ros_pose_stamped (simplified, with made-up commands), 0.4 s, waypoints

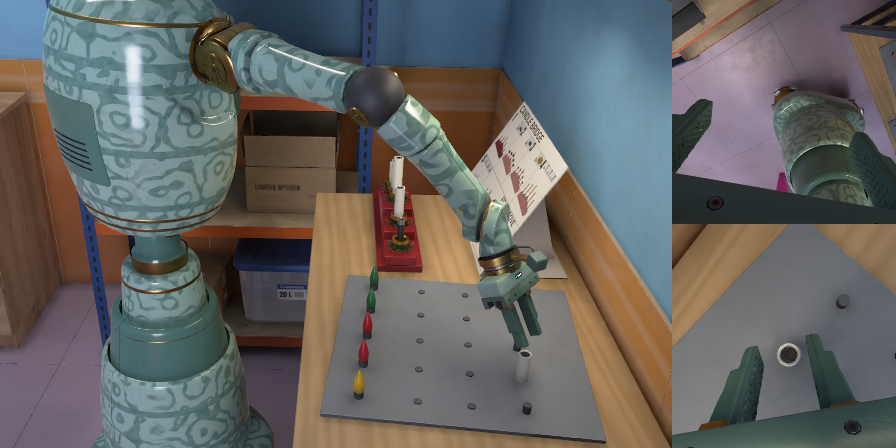R 206 -797 104, 2 -50 -87, -100 -4 0, 36. L 398 261 212, 0 0 -100, 0 -100 0, 110. Base. Camera -768 -1257 849, 65 60 -47, 69 -72 1
right_pose: {position: {x: 0.2059, y: -0.7966, z: 0.1035}, orientation: {x: 0.697, y: -0.669, z: 0.187, w: 0.178}}
right_gripper: {position: 0.0357}
left_pose: {position: {x: 0.3984, y: 0.2615, z: 0.2116}, orientation: {x: -1.000, y: 0.000, z: 0.001, w: 0.000}}
left_gripper: {position: 0.1100}
base: {forward: 0.0000, left: 0.0000, turn_left: 0.000}

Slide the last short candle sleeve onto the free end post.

right_pose: {position: {x: 0.2060, y: -0.7968, z: 0.0471}, orientation: {x: 0.696, y: -0.670, z: 0.186, w: 0.179}}
left_pose: {position: {x: 0.3984, y: 0.2617, z: 0.2115}, orientation: {x: -1.000, y: 0.000, z: 0.001, w: 0.000}}
